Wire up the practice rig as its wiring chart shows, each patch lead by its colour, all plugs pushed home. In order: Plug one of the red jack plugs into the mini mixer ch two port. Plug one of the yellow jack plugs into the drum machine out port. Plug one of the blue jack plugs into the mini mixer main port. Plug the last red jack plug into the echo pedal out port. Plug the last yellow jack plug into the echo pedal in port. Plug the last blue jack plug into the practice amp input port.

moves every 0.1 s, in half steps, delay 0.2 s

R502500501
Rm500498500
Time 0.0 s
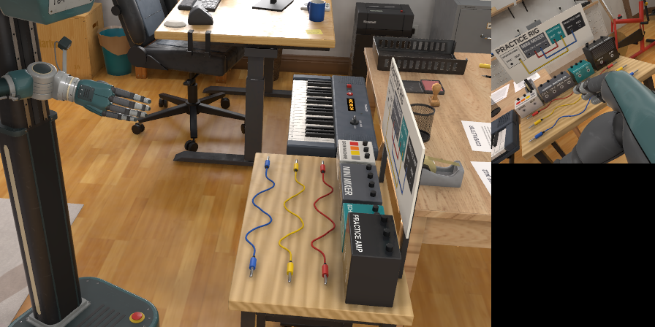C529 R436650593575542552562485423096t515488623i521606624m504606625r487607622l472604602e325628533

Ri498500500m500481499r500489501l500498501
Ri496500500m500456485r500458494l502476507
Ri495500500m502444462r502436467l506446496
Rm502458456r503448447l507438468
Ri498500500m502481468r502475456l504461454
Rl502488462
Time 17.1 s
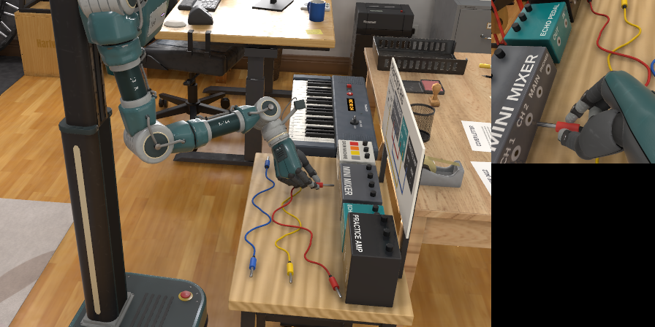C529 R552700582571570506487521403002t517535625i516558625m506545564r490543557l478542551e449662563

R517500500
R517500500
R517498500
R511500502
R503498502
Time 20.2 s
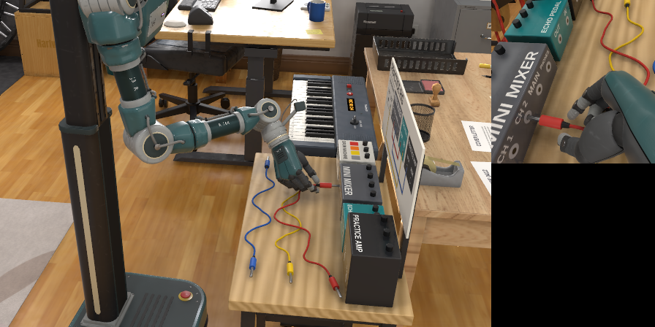C529 R551702582570571507489521403009t515530624i515564626m507544573r490540564l479539558e448662563

Rt499504500i500494500r500500501
Ri500494500l501500500
Rt500503500i501494499
Rt500504500i501495499
R499496502t500504500i500498500
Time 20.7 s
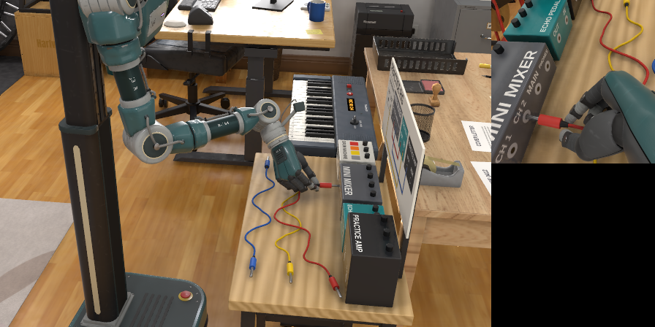C529 R551702582570571507489521403000t515535624i516555626m507544574r490540566l479539560e448662563

R502494501t501503499i501495499
R506496502t501507498i501490497m500500497r500500497l500500498
R512498501t501508498i502489497l501500497
R520500499t501509498m500500497r500500497e521496497
R526498498500500500500t502510497i502489496m500500497r500500497l501501497
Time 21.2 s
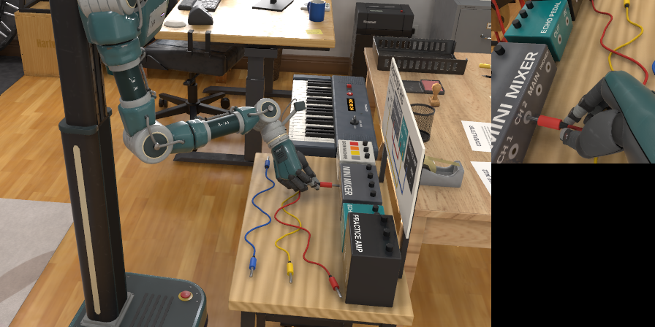C529 R551701582570571507489521403000t515537624i516553626m507544572r490540565l479539559e449662564

R530498499t502512496i502488496m500500497r500500497
R533498501t503514496i502487495m500500497l500500498
R536498500t504515496i502486495m500500497r500500497l500500498
R532496503m500500497l500500498
Rm500500497r500501497l500501498
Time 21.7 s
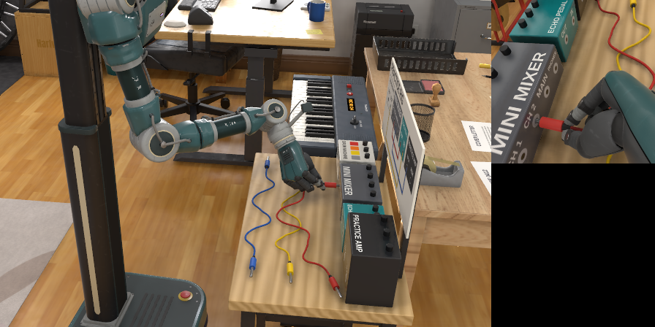C529 R556702581569572507489521403000t512538624i517551625m507544568r490540561l479539555e454661564

R515494503
R507494505m500501498r500501498l500501498
R501494506
R497496505
R495496507m500500499r499501499l500501499
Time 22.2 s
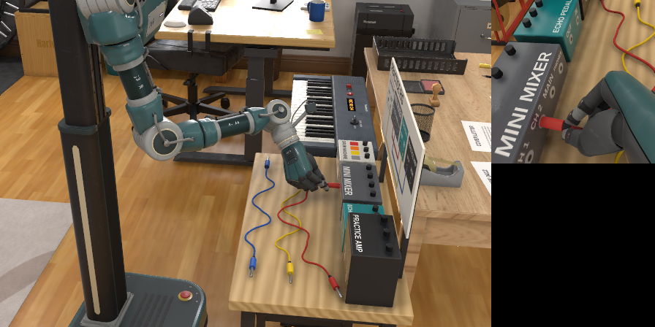C529 R557702581569572507488521403000t512538624i517551625m507545563r490541557l478541552e454661564

hold
hold
R497496505t503512496i502488495m500500501r500501501l500500501
R494496505t502503498i500500499m500499505r500499504l500500503
R491494506t502493499i499511500m500499509r500498508l501498506
R489494505t502490500i498517501m499501507l501498507
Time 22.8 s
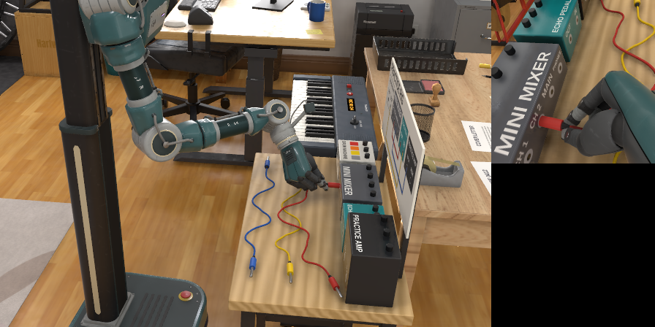C529 R556702581570571507489521403000t513538625i517551625m507545564r490542557l478542552e453661564

R491492503t501488500i498516499m499500506r500500504
R494494501t500493501i499509500m500499504r500500502l501499503
R494492501t500498500i500502499r500500502l500500501
R493490500500496500500i500499500l500500501
R490486500498486499500e486502471
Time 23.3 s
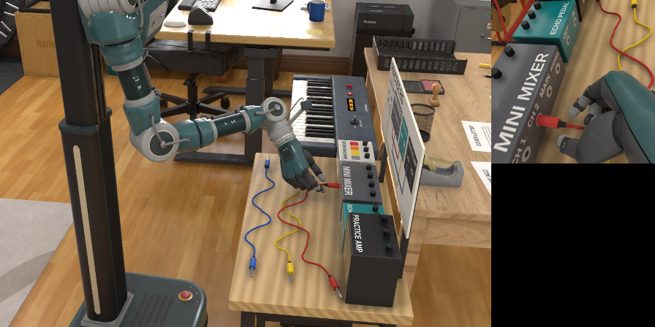C529 R555700582570571507489521403014t515527624i515568625m506543574r490540565l479539559e451662564

R486482503495474497500e480502455
R482480505493466495500
R478480507495462494500
R476480510495460494500
R474480516493460495500
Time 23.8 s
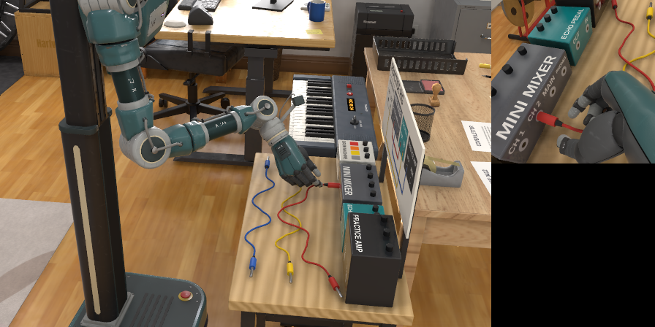C529 R551696583569570520511517402013t515527624i515567625m507543574r490540566l478539560e446662554

R473484522493460495500e477492441
R473488525493460495500e480488440
R472494527495460494500e483488443
R475496529495460494500e487486448
R476502532493460495500e492484451
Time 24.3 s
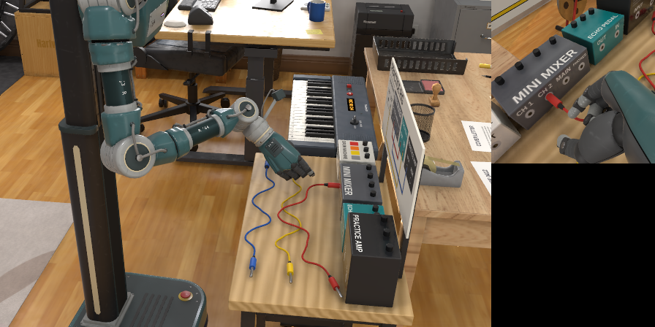C529 R544692588561569539545511412013t515527624i515567625m507543574r490540566l478539560e440660539

R480504530493460495500
R483508529493460495500
R486510527495460494500
R491512528495460494500
R492512526493460495500
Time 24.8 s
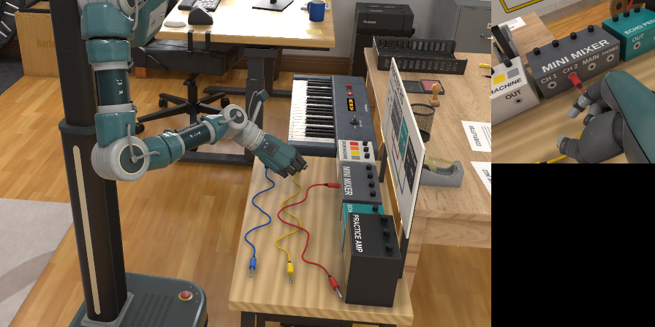C529 R539694596547569555574504432013t515527624i515567625m507543574r490540566l478539560e439656528

R496512524493460495500e531474458
R498512521493460495500e538472458
R500510517495460497500e541470460
R503508514495460497500e545468463
R504506512493462495500e548464465
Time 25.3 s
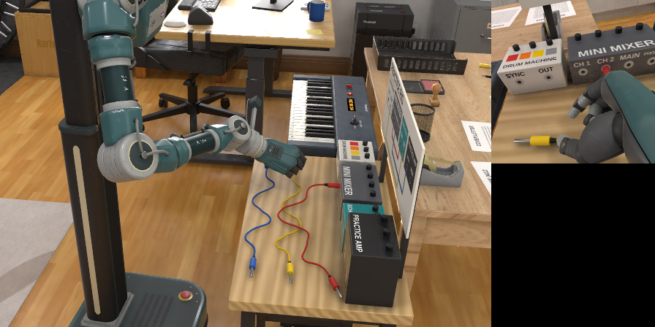C529 R537697602529571565592497462013t515527624i515567625m507543574r490540566l478539560e447650519

R503506509493466495500e549464471
R501504506497476498500
R501502503498486499500
R499500504498492499500
R499500502
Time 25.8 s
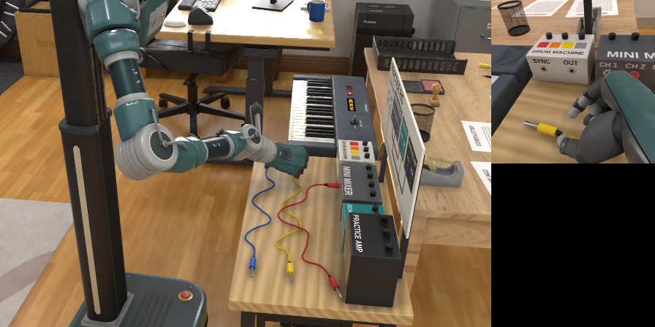C529 R538699604514573567599493487013t515527624i515567625m507543574r490540566l478539560e457643513

hold
hold
R500502510500504500500t500502500i500498500
R505506518500506500500t500503500
R507514532500508500500t501507499i501493499m500500498r500500498l501500498
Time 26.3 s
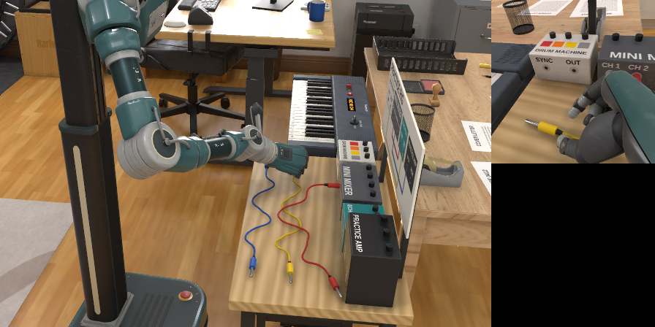C529 R538699605514573567599493486011t515528624i515566625m507543574r490540566l478539560e457643513

R509522537500510500500t500501500i500499500m500501500r501500500l501500500
R507530536500510500500t500504499i500496499m500500499l500500499
R506534526t499497501i499502501m500500501r500500501l500500501
R504528515
R501518506500502500500
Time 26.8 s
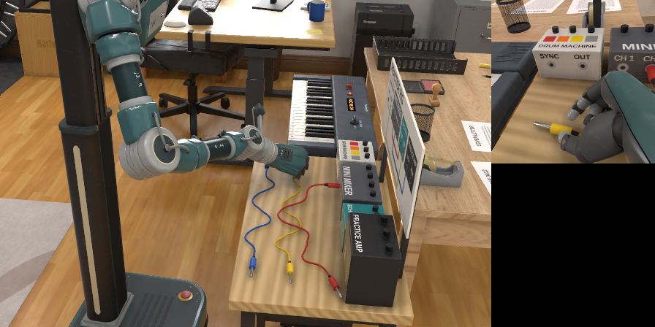C529 R540705612518573566598493480006t515532624i515562625m507543573r491540566l479539559e456650524

R501508503
hold
R498506503
Rt497498500
Rt497503500i500496500
Rt498505500i501494500
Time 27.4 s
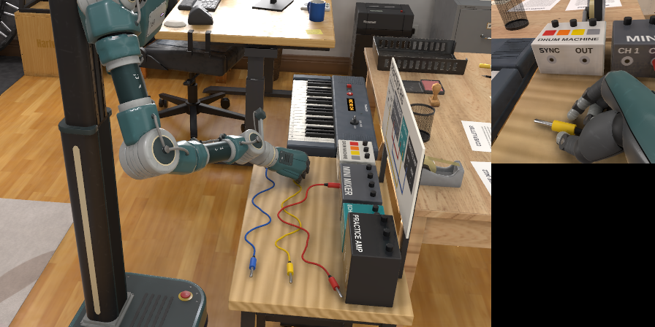C529 R541707612519572566598494480008t517530624i515564626m507543574r490540566l479539559e455651526

Ri501493500
R499504502t498505500i501493500
Rt497501499i500497499
Rt498505498i501494498m500500499r500500499l500500499
Rt498508497i501492497m500500497r500500497l500500497
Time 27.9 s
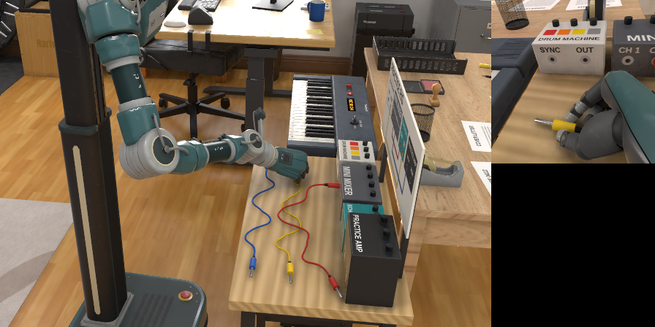C529 R541707612519572566598494480003t518533625i516558626m507543574r490540566l479539559e455652526

Ri501493498
Rm500500497r500500497
Rm500500497r500500497l501501498
Rm500500497l501501498
Rm500500497r500500497l501501498
Rm500500497r500501497l500500498
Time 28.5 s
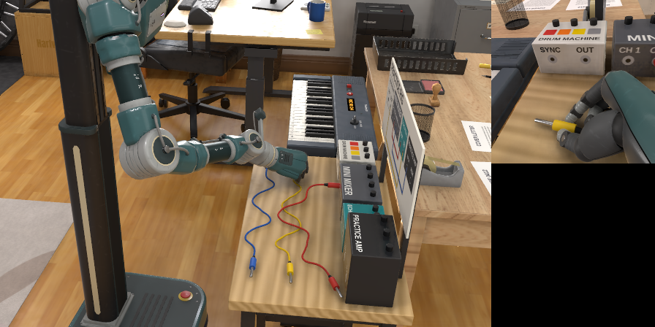C529 R541707613519572566598494480002t518533624i516557626m507544568r490540560l479540554e455652526

Rt498510497i501491497m500500497l500500498
R497496501t499515495i503486494l500501498
R497488501t499518494i503483493m500501498r500501499
R499478502t499515495i502486494m500501498r500501498l500501498
R498470503t500510497i501492497m500501498e510488485
R498468503t501508498i501493498r499501499e511488483
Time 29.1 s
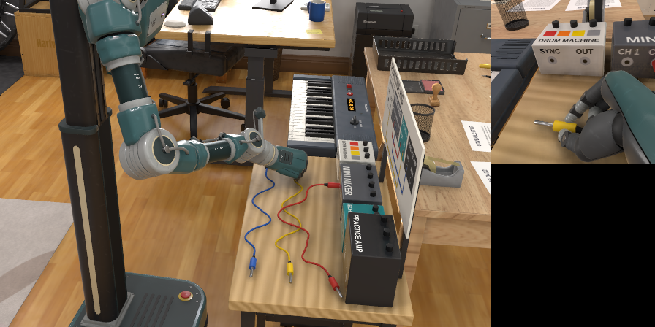C529 R541705612519573566598494479002t516534624i516557625m507545565r490541558l479541552e455651525

R499472502i501493498e507490486
R499484502e503494492
Rr500501500e502496497
hold
hold
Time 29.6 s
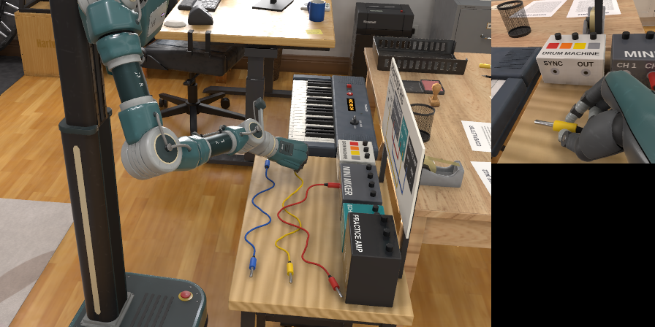C529 R541700613519573566598494479002t516534624i516558626m507545564r490543557l478542551e457649523

R497498501500508500500
R497498501501518503500
R495496504501528506500
R497492505501534506500e471528539
R498490503501538506500t502509497i501491497e472528544
R502488501503540507500t502508498i501492498e476526549
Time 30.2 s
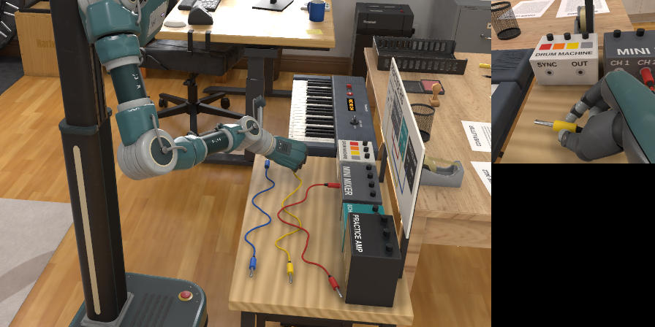C529 R541699612526573563594496466002t516534624i516558626m507545564r490543557l478542551e452654528

R504488501503540507500t502510497i501491497e480524554
R507490500503540507500t502512497i502489496e486522556
R511494498503540507500t501513496i502487495m500500499r500500499e491520559
R512498496504540505500t501511497i502489496e494518562
R513502499504540505500t501513496i502487496e498514564
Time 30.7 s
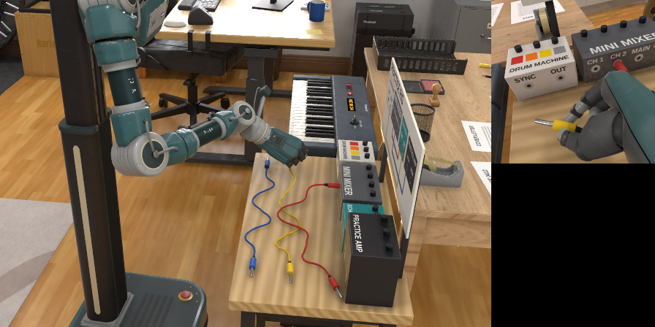C529 R542697611542573553577503436002t518535624i516558626m507545563r490543557l478542551e447660541

R513506502504540505500t501511496i502489496e504510565
R515504503505540503500t501513496i502487496
R513504502505540503500t500507498i501492497
R512506501507540505500
R511506502507540505500m500500501e517498560
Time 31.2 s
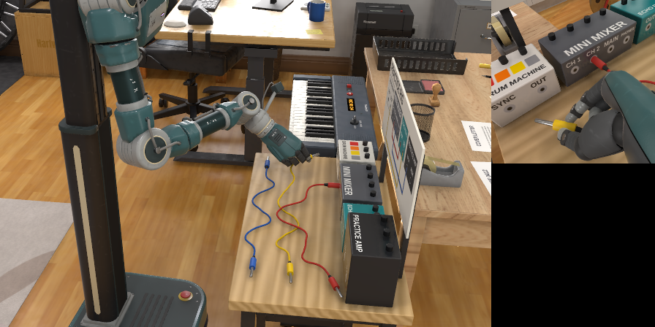C529 R547697610555573540550509414001t518535624i516558626m507545563r490543556l478542551e448662558

R511506502505538503500t501507498e533492544
R511504502506538502500t501508497i501491497e547488530
R508504503506540502500t501507498i501492498e553484522
R507504505508540503500e555482523
R505504503506536502500t501508498i502491497e548482525
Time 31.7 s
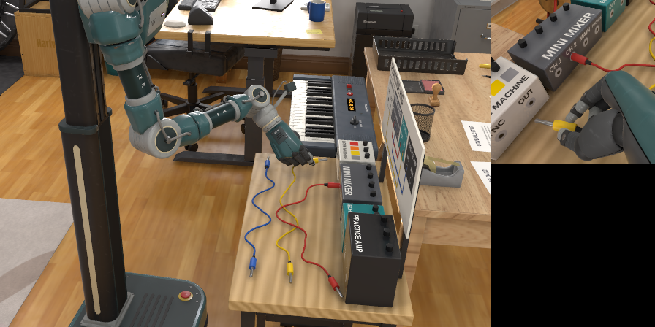C529 R550699610564573523517516403002t518535624i516558626m507545563r490543556l478542551e456660568

R502502504506532502500t501510497i502489496e539484524
R501502503504524501500t501508498i502491497m500500499e529488515
R501500503503514499500t501507498i501492497
R500500500
Rm500500501
